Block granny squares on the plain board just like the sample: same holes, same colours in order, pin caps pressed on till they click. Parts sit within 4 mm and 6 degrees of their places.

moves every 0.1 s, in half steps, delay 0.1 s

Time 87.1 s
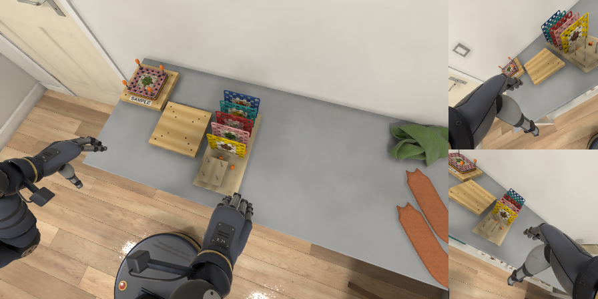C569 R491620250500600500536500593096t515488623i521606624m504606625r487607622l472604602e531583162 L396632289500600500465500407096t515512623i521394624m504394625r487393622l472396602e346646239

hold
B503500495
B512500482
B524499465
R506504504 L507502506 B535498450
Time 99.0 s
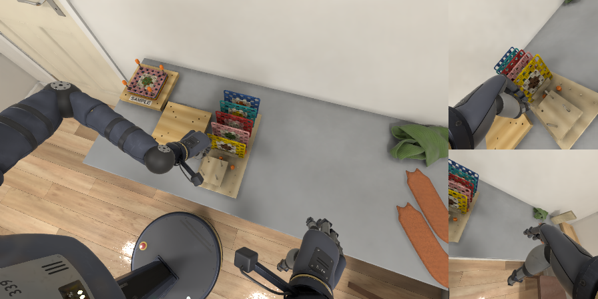C569 R531620240500600500567500574096t515488623i521606624m504606625r487607622l472604602e537583144 L473662308504600506438507422000t515462625i517445626m506456567r491459559l479460554e386608327

hold
hold
hold
L491488511
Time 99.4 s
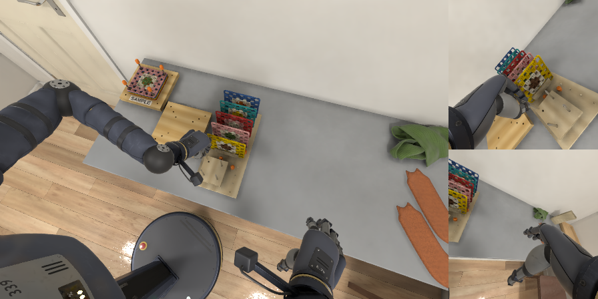C569 R531620240500600500567500574096t515488623i521606624m504606625r487607622l472604602e537583144 L473662308504600506438507422000t515462624i517445626m506456567r491459559l479460554e386607328

L478476524m500500501r499500501l500500501
L459482554500498500500
L443496578
L434500595e404458509
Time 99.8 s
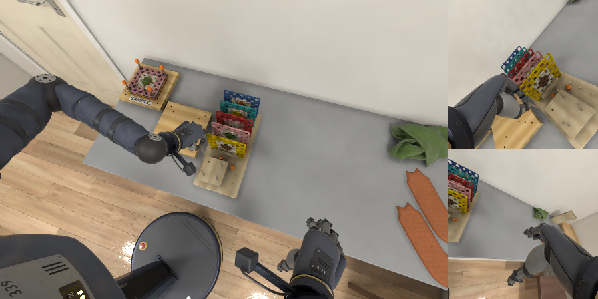C569 R532620239500600500567500574096t515488623i521606624m504606625r487607622l472604602e537583144 L467659316504600506438507422000t515462624i517445626m506456568r490459560l478460555e380603330

L431498600500498497500e405452503
L429500601e411454495
L428502600500498500500e419460489
L428502600t502493498i501507498e430462487
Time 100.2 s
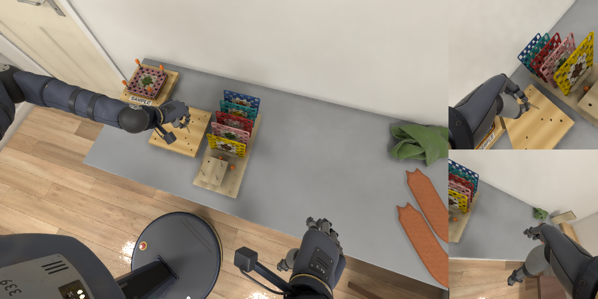C569 R531620240500600500567500574096t515488623i521606624m504606625r487607622l472604602e537583144 L453659338505600506439508421000t515462624i517445626m506456568r490459560l478460555e360594330

L431504597500498500500t502492498i501508498m500500499r500499499l501500499e440466486
L439504588502498499500t502491497i501509497m500499498r500499498l500500498e453476485
L445506574502498499500t502490497i501510497m500500497l500499498e465482488
L457518554i501511496m500500497r500499497l500499498e477488491
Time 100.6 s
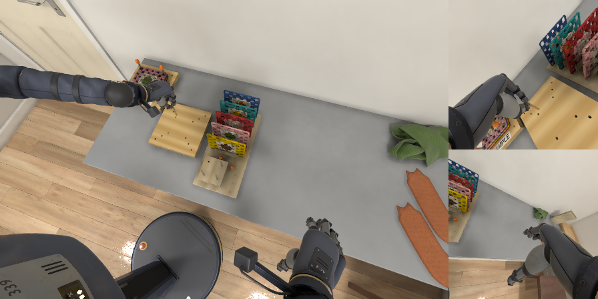C569 R531620240500600500567500574096t515488623i521606624m504606625r487607622l472604602e537583144 L439660358505600506440508420000t516462624i517445626m506456567r490458559l478459554e346587328

L468524539t501489497m500500497l500499498
L478522524t501490497i501510497m500499498
L486514515t501493498i501506498
L495506507t502495498i501505498m500500502r500500501l501501501
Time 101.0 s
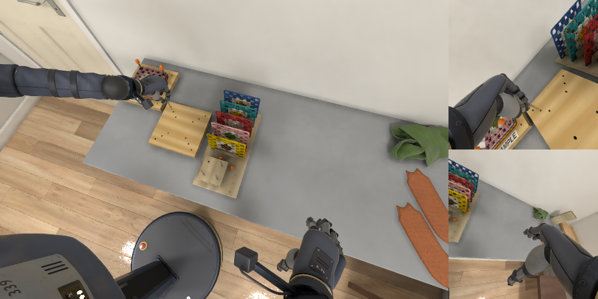C569 R531620240500600500567500574096t515488623i521606624m504606625r487607622l472604602e537583144 L433664365505600506440508420000t515462625i516445626m506455563r490458557l478458552e343586326

Lm500501503r500501502l501501502
Lt501494498m500501503r500501503
Lm500501502l501501502
L500502500
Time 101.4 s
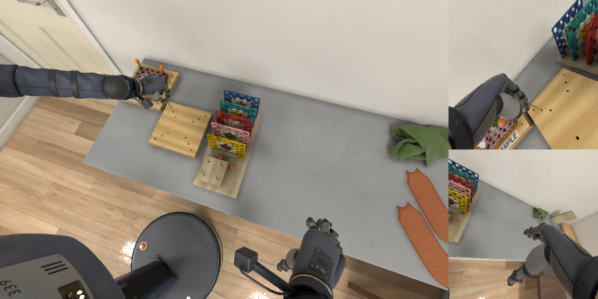C569 R531620240500600500567500574096t515488623i521606624m504606625r487607622l472604602e537583144 L432664366505600507440508420000t516462624i516445626m506456566r490459559l478459553e343586326

L500512500
L498522501
L498520501
L497512503
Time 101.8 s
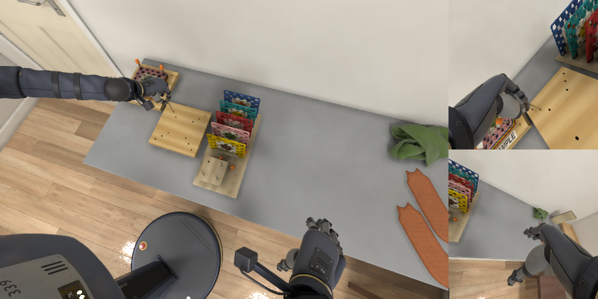C569 R531620240500600500567500574096t515488623i521606624m504606625r487607622l472604602e537583144 L432667366505600507440508420000t516462624i516445626m506457567r490459560l479460554e344587326

L498506501
L500504500
hold
hold
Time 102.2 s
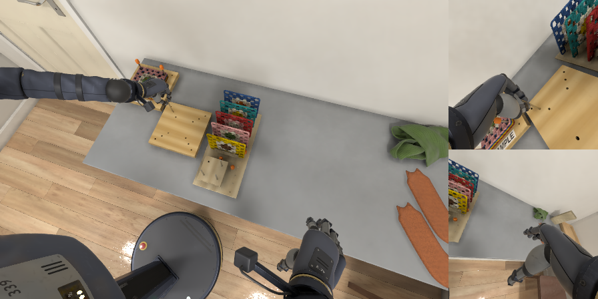C569 R531620240500600500567500574096t515488623i521606624m504606625r487607622l472604602e537583144 L432669366505600507440508420000t516462624i516445626m506457567r490459560l479460554e344588326

hold
L501498502
hold
hold
hold
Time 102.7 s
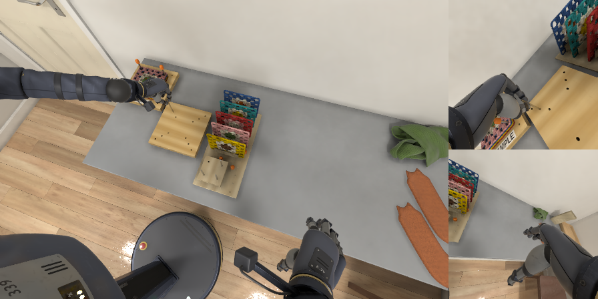C569 R531620240500600500567500574096t515488623i521606624m504606625r487607622l472604602e537583144 L432669367505600507440508420000t516462624i516445626m506457567r490459560l479460554e344588326

L502500499
hold
hold
hold
L498498501
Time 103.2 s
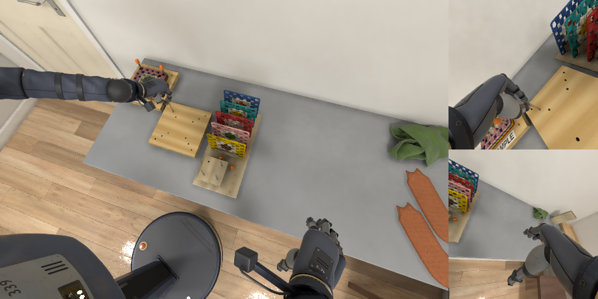C569 R531620240500600500567500574096t515488623i521606624m504606625r487607622l472604602e537583144 L432669367505600507440508420000t516462624i516445626m506457567r490459560l479460554e344588326

L497500503
L496500501
hold
hold
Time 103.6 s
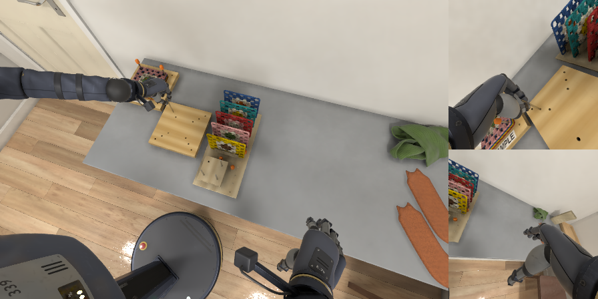C569 R531620240500600500567500574096t515488623i521606624m504606625r487607622l472604602e537583144 L432669367505600507440508420000t516462624i516445626m506457567r490459560l479460554e344588326

hold
hold
hold
L502500499
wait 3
L501502502
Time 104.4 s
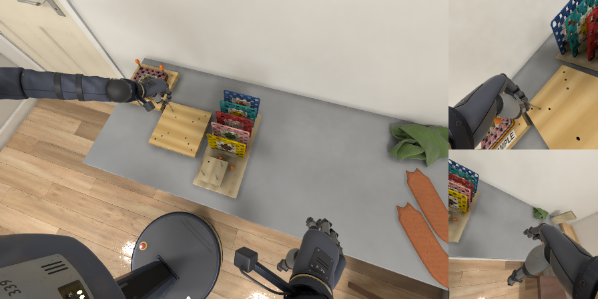C569 R531620240500600500567500574096t515488623i521606624m504606625r487607622l472604602e537583144 L432669367505600507440508420000t516462624i516445626m506457567r490459560l479460554e344588326

L500506503
L498508501
L499508498
L499506498
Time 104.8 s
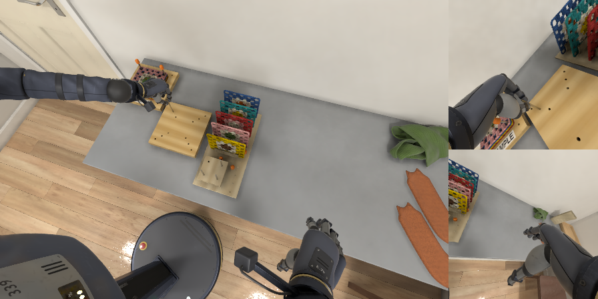C569 R531620240500600500567500574096t515488623i521606624m504606625r487607622l472604602e537583144 L432670367505600507440508420000t516462624i516445626m506457567r490459560l479460554e344588326

L500506500
hold
hold
Lt500494499m500500501
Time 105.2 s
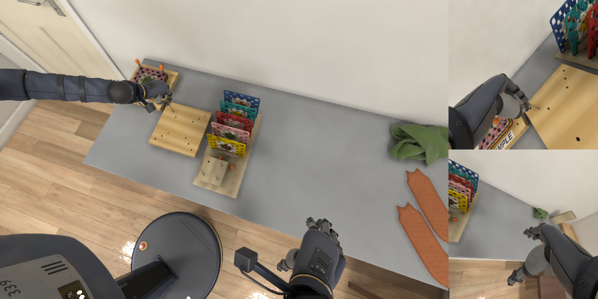C569 R531620240500600500567500574096t515488623i521606624m504606625r487607622l472604602e537583144 L432671367505600507440508420000t516462624i516445626m506457567r490459560l479460554e345589326

hold
hold
L500504497501500502500
L502510496504500502500
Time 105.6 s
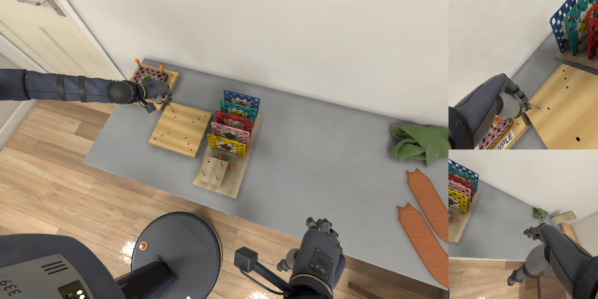C569 R531620240500600500567500574096t515488623i521606624m504606625r487607622l472604602e537583144 L432671367505600507440508420000t515462625i516445626m506457568r490459560l479460554e345589326

L502514496
L502514499503500500500
L502512499
hold
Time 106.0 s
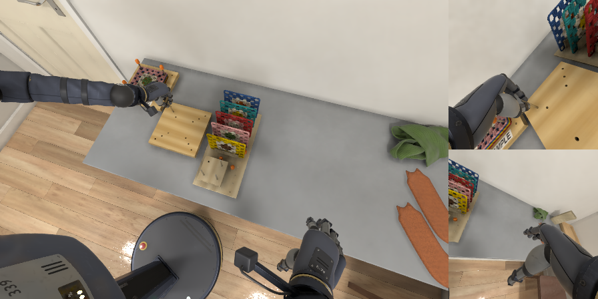C569 R531620240500600500567500574096t515488623i521606624m504606625r487607622l472604602e537583144 L432674366504600509440509420000t515462625i516445626m506457568r490459560l479460554e346591326

L500502500
L500500500
hold
hold
Lt500497499i500503499
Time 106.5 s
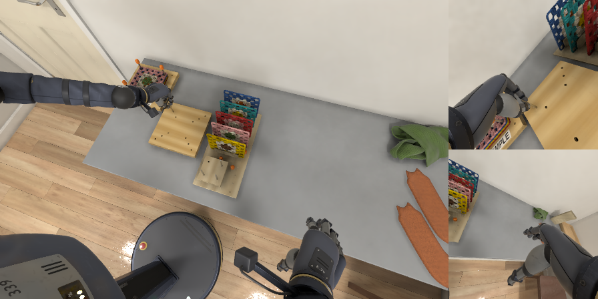C569 R531620240500600500567500574096t515488623i521606624m504606625r487607622l472604602e537583144 L432675366504600509440510420000t515462625i516445626m506457568r490459560l479460554e346591326

Lt500499500i500501500
Lt500502500i500499500
Lt500503500i500497500
Lt500504500i500496500
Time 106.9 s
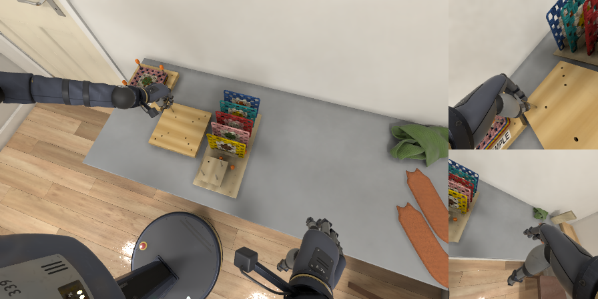C569 R531620240500600500567500574096t515488623i521606624m504606625r487607622l472604602e537583144 L432675366504600509440510420000t515464625i516443626m506456568r490459560l479460554e346591326

Lt500507500i499492500m500500502r500500502l500500501
Lt500508499i499492499l500501502
Lm500499503l500501503
Lm500500502r500500502
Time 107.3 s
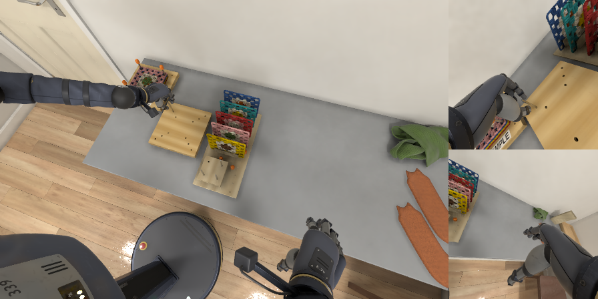C569 R531620240500600500567500574096t515488623i521606624m504606625r487607622l472604602e537583144 L432675366504599509440510420010t515471624i515436625m506456570r490459562l479461556e346591326

Lt500501500m500500502r500500502l500500502
Lm500500502r500500502l500500502
Lm500500502r500500502
Lm500500502
hold
Lr500501501l501500501
L500486497
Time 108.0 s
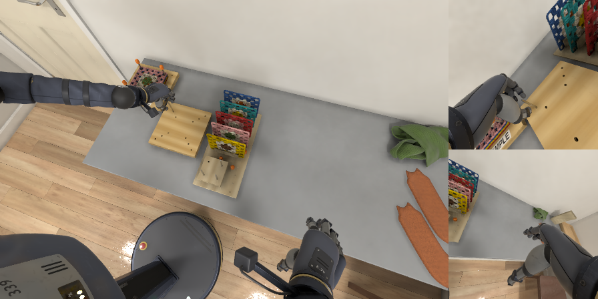C569 R531620240500600500567500574096t515488623i521606624m504606625r487607622l472604602e537583144 L432675366504599509440510420012t515472624i515434625m507456574r490459565l478461559e346591326

L502462496
L513450478
L531456444
L547470414498502501500e518504508
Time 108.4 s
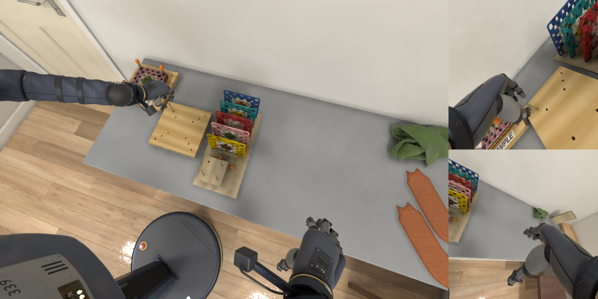C569 R531620240500600500567500574096t515488623i521606624m504606625r487607622l472604602e537583144 L434667363504599509440510420012t515472624i515434625m507456574r490460566l479461560e344589326

L558484399e535516512
L561494394497502500500e547528512
L562498388e556538510
L559500388e565546507
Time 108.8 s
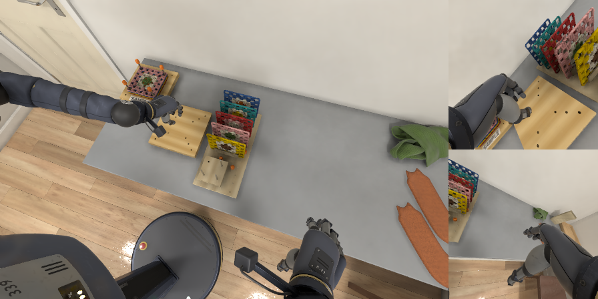C569 R532620240500600500567500574096t515488623i521606624m504606625r487607622l472604602e537583144 L446664341504600508439509421012t515472624i515434625m507456574r490460566l479461560e351592328

L556500390498502501500e571546505
L556500393e578548501
L557500395497502500500e585548495
L552500402e584546490
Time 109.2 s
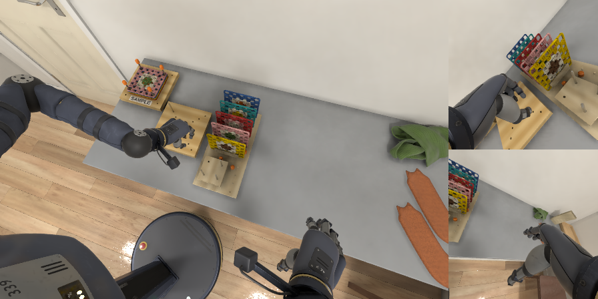C569 R531620240500600500567500574096t515488623i521606624m504606625r487607622l472604602e537583144 L458664317504600507439508422012t515472624i515434625m507456574r490460566l479461560e366602329

L547496414e579538487
L538502430500502500500
L528516447
L520524462
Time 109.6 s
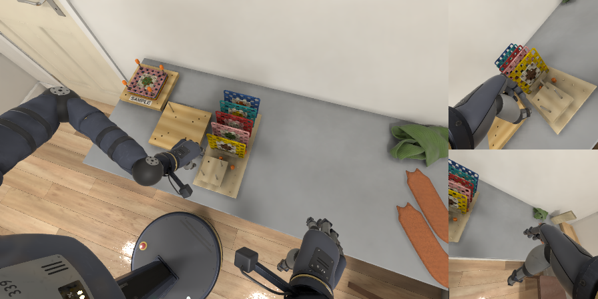C569 R532620240500600500567500574096t515488623i521606624m504606625r487607622l472604602e537583144 L468665299505600506438508422012t515472624i515434625m507456574r490460566l479461560e385613324

L512518477
L506510489
hold
L500502497
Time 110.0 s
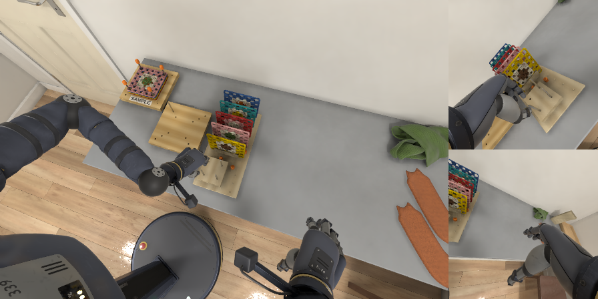C569 R531620240500600500567500574096t515488623i521606624m504606625r487607622l472604602e537583144 L470668295504600506438508422012t515472624i515434625m507456574r490460566l479461560e387615322

hold
L500500500
L500508500
L497526500
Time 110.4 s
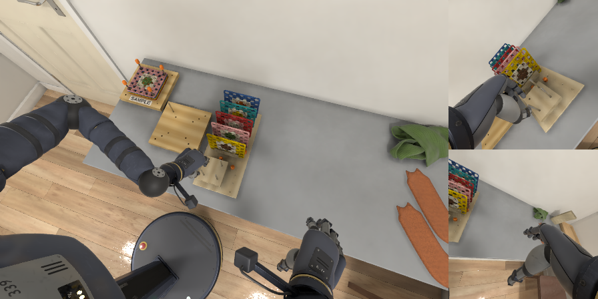C569 R531620240500600500567500574096t515488623i521606624m504606625r487607622l472604602e537583144 L470668295505600506438508422012t515472624i515434625m507456574r490460566l479461560e388615322

L495536497
L493534498e496506495
L494522500
L498508501
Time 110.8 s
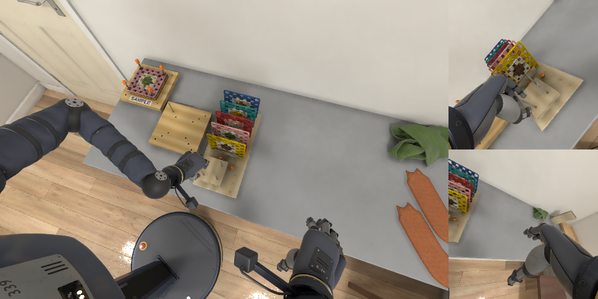C569 R531620240500600500567500574096t515488623i521606624m504606625r487607622l472604602e537583144 L469675295505600506438508422012t515472624i515434625m507456574r490460566l479461560e387617321

hold
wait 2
Lt500495500i500504500
hold
hold
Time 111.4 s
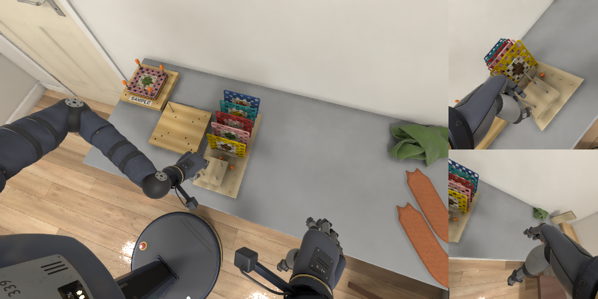C569 R531620240500600500567500574096t515488623i521606624m504606625r487607622l472604602e537583144 L468675295505600506438508422011t515472624i515435625m507456574r490460566l479461560e386617321

Lt500496500i500504500
Lt500496500i500504500
Lt500496500
Lt500496500i501504500
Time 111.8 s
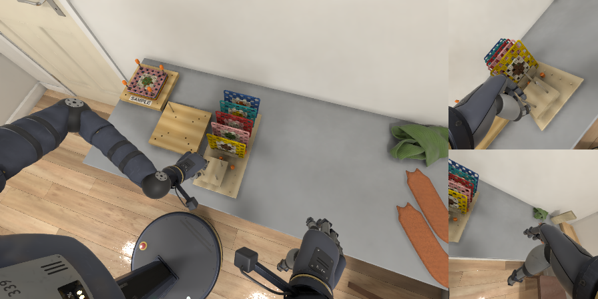C569 R531620240500600500567500574096t515488623i521606624m504606625r487607622l472604602e537583144 L468675295505600506438508422002t515465624i516440625m506456574r490460566l479461560e386617321

Lt500496500i501504500
Lt500496500i501504500
Lt500496500i500504500
L500490500t500497499i500503499l500500499
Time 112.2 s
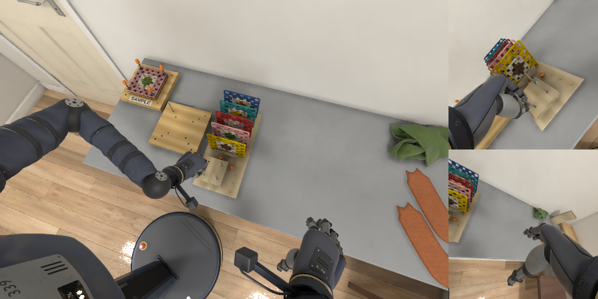C569 R531620240500600500567500574096t515488623i521606624m504606625r487607622l472604602e537583144 L469675295505600506438508422000t515462625i516443626m506456574r490460566l479461560e386617321

L498470501t501493497i501507497m500500497r500500498l500500498
L498454501t501491496i502509496r500500497l501500497
L500448503t501490497i502510497m500500497
L500454503i501509497m500500497r500500497l501500497
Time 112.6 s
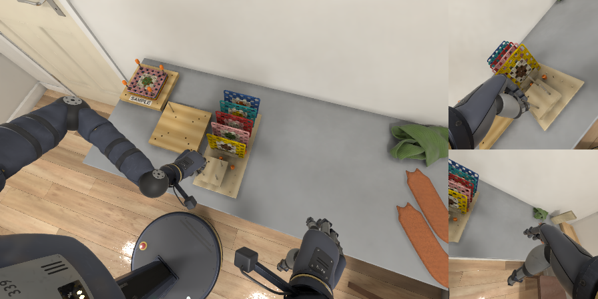C569 R531620240500600500567500574096t515488623i521606624m504606625r487607622l472604602e537583144 L468668295505600506438508422000t515461624i517445625m507456571r490460564l479461558e386615323

L498466501m500500497r500500497
L499480498m500500497l500500497e507490508
Lm500500497r500500497
hold
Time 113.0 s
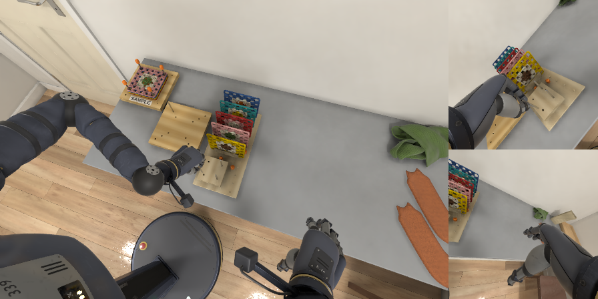C569 R531620240500600500567500574096t515488623i521606624m504606625r487607622l472604602e537583144 L468662295505600506438508422000t515461624i516445625m507456568r490460561l479461555e387613324

Lm500500497r500499497l500499498
hold
L498492507m500500497
L497480524
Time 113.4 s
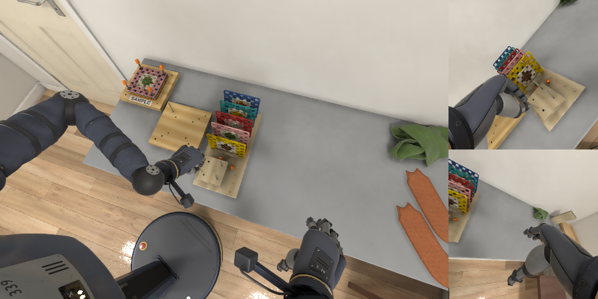C569 R531620240500600500567500574096t515488623i521606624m504606625r487607622l472604602e537583144 L468661296505600506438508422000t515461624i516445625m507456565r490459557l479460552e387613324

L495478555500498500500m500499498r499499499l500499499
L492488589
L488500614498498501500e440454523
L483504624r500498499l500499499e439454518
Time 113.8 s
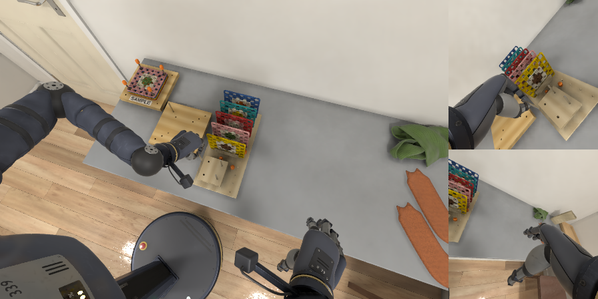C569 R532620240500600500567500574096t515488623i521606624m504606625r487607622l472604602e537583144 L467659309504600506438507422000t515461624i516445625m507455563r490459557l478459551e381608327

L481504625500498500500e444460512
L483504624500496500500e454466508
L485502617
L486500605
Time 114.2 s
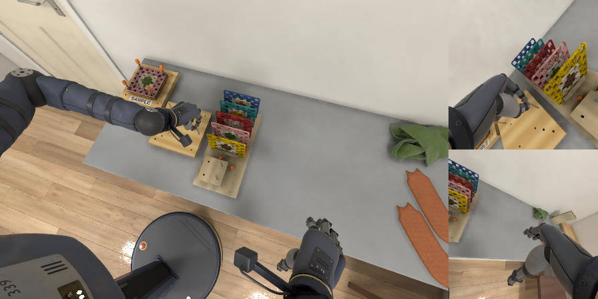C569 R531620240500600500567500574096t515488623i521606624m504606625r487607622l472604602e537583144 L464660336503600505440506420000t515461624i516445625m507455563r490457556l478458551e370599331

L487504588
L491516569500498500500
L495522549
L498520528
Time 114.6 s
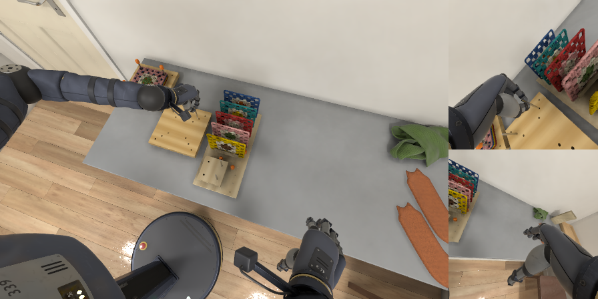C569 R531620240500600500567500574096t515488623i521606624m504606625r487607622l472604602e537583144 L462662354503600505441506420000t515461624i516445625m507455563r490457556l478458551e366596331

L496514514
hold
hold
hold
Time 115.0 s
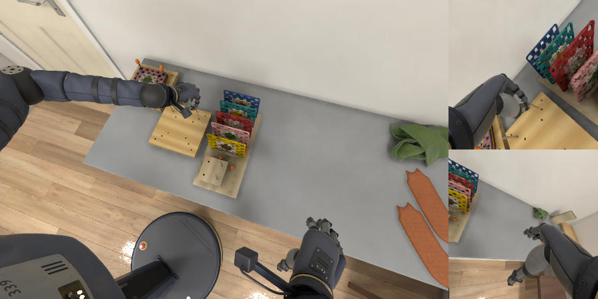C569 R531620240500600500567500574096t515488623i521606624m504606625r487607622l472604602e537583144 L461664357503600505441506420000t515461624i516445625m507455563r490457556l478458551e367597331

L500500500
L500506500
L502516499
L502522499
L500518500
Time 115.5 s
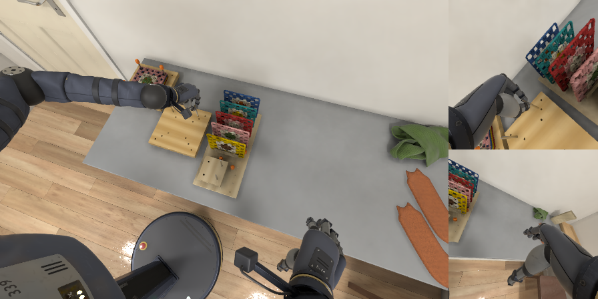C569 R531620240500600500567500574096t515488623i521606624m504606625r487607622l472604602e537583144 L461666357503600505441506420000t515461624i516445625m507455563r490457556l478458551e367598331

L500512500
L500506500
hold
L500500500
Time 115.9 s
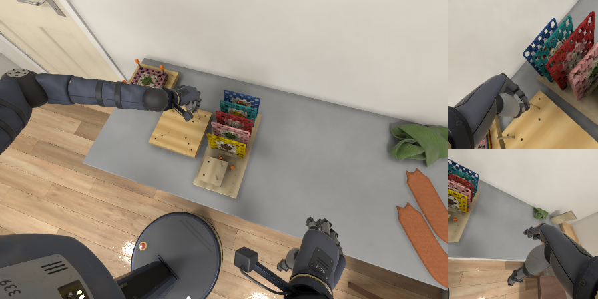C569 R531620240500600500567500574096t515488623i521606624m504606625r487607622l472604602e537583144 L461669357503600505441506420000t515461624i516445625m507455563r490457556l478458551e367599330

hold
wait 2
L499502498
hold
L497500500
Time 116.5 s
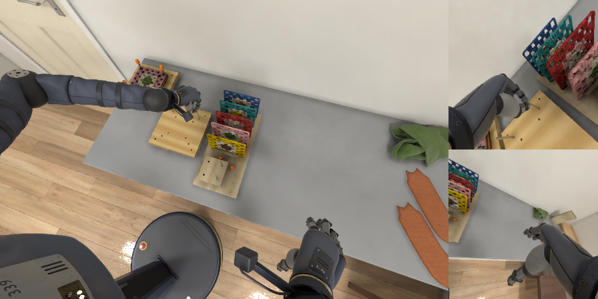C569 R531620240500600500567500574096t515488623i521606624m504606625r487607622l472604602e537583144 L461669356503600505441506420000t515461624i516445625m507455563r490457556l478458551e367599330

hold
hold
hold
L500502500
L503506500
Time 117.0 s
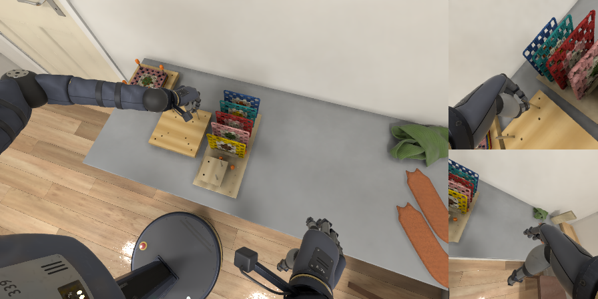C569 R531620240500600500567500574096t515488623i521606624m504606625r487607622l472604602e537583144 L461669357503600505441506420000t515461624i516445625m507455563r490457556l478458551e367599330

L502508499
L502508499
L500506500
L498504501e501498502
